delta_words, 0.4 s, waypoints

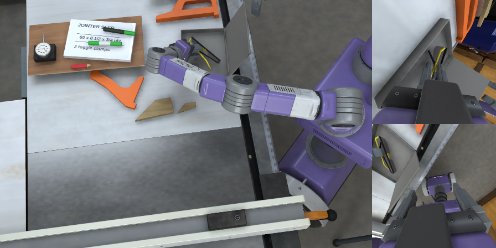R 229 1386 1012, 0 100 0, 61 0 79, 94. L 5 1552 928, 56 63 53, 42 -77 47, 17. Camera 1588, -2 92 39, 100 2 0

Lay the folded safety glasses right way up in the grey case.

L left 15 up 20 near 15
